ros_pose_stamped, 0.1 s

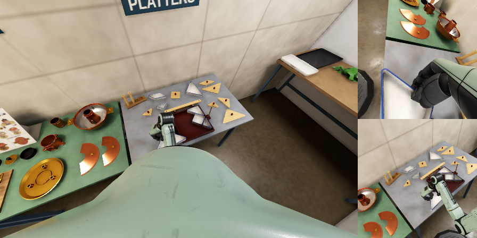R 442 122 918, -8 -27 -96, 27 92 -28, 0, tips 20 45 148, 30 62 149, 10 62 149, -13 52 68. Base. Camera 100 -1 1716, 53 -1 -84, -1 -100 0
pose: {position: {x: 0.4418, y: 0.1220, z: 0.9184}, orientation: {x: -0.140, y: -0.980, z: 0.140, w: 0.020}}
gripper: {position: 0.0000}
thumb: {thumb_x: 0.0199, thumb_y: 0.0449, thumb_z: 0.1479}
index: {index_x: 0.0305, index_y: 0.0625, index_z: 0.1485}
middle: {middle_x: 0.0098, middle_y: 0.0623, middle_z: 0.1493}
ring: {ring_x: -0.0135, ring_y: 0.0521, ring_z: 0.0677}
base: {forward: 0.0000, left: 0.0000, turn_left: 0.000}

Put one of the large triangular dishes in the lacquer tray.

pose: {position: {x: 0.4427, y: 0.0814, z: 0.9203}, orientation: {x: -0.146, y: -0.978, z: 0.144, w: 0.020}}
thumb: {thumb_x: 0.0222, thumb_y: 0.0762, thumb_z: 0.1338}
index: {index_x: 0.0281, index_y: 0.0523, index_z: 0.1440}
middle: {middle_x: 0.0058, middle_y: 0.0446, middle_z: 0.1392}
ring: {ring_x: -0.0134, ring_y: 0.0522, ring_z: 0.0677}
